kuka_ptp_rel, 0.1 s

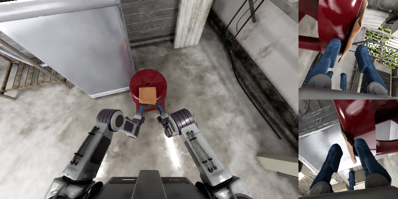R joints 83 -22 -7 95 -19 94 -101, 420 -74 421, 93 35 -13, -14 1 -99, 21. L joints 82 -13 18 94 24 93 -84, 416 56 422, 96 -25 -14, 14 -1 99, 24. Torso joints 99. Base. Head 0 69. Camera 216 0 1116, 36 0 -93, 0 -100 0

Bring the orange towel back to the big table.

R: PTP_REL {A1 -0.28, A2 2.22, A3 3.63, A4 -1.40, A5 1.05, A6 -1.13, A7 -2.45}
R: GRIP(14.4)
L: PTP_REL {A1 0.43, A2 -0.35, A3 -0.79, A4 -0.69, A5 -0.28, A6 -1.09, A7 0.63}
L: GRIP(21.9)
